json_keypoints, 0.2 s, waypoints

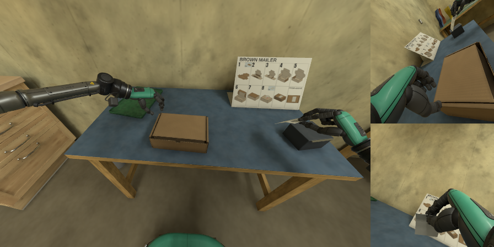R 497 -409 986, 70 48 -52, 57 5 82, 0, tips 14 40 124, 23 50 125, 7 53 125, -10 43 56, -22 42 50. L 602 160 938, 14 -30 -94, -36 87 -33, 33, tips 15 -19 124, 21 -67 125, 4 -67 125, -12 -68 122, -28 -69 109. Base. Head 3 36. Camera 146 4 1290, 72 4 -69, 5 -100 -1
{"right": {"points": [412.5, -466.6, 1048.5, 491.2, -409.1, 977.8, 502.6, -408.1, 994.2], "thumb": [14.5, 40.2, 123.7], "index": [22.8, 49.6, 125.4], "middle": [6.6, 53.3, 124.9], "ring": [-10.1, 42.8, 55.9], "little": [-22.0, 41.9, 50.5]}, "left": {"points": [585.2, 196.0, 1050.7, 592.5, 182.5, 928.8, 611.7, 136.6, 946.5], "thumb": [15.5, -19.2, 124.4], "index": [20.9, -66.6, 125.4], "middle": [4.2, -67.3, 125.5], "ring": [-12.4, -67.7, 121.8], "little": [-27.5, -69.4, 109.3]}, "base": [0.0, 0.0, 0.000], "head": [0.046, 0.627]}

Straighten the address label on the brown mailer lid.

{"right": {"points": [415.1, -401.9, 1048.1, 495.8, -347.2, 977.4, 507.3, -346.5, 993.8], "thumb": [16.9, 51.6, 119.9], "index": [20.9, 41.8, 122.3], "middle": [6.3, 48.5, 122.8], "ring": [-10.2, 43.1, 55.8], "little": [-21.6, 41.9, 50.4]}, "left": {"points": [585.3, 195.8, 1049.6, 594.0, 178.4, 929.2, 610.0, 140.3, 943.9], "thumb": [15.5, -24.2, 124.4], "index": [20.9, -61.6, 125.4], "middle": [4.2, -62.3, 125.5], "ring": [-12.4, -63.2, 121.8], "little": [-27.5, -64.4, 109.3]}, "base": [-0.1, -0.1, 0.000]}
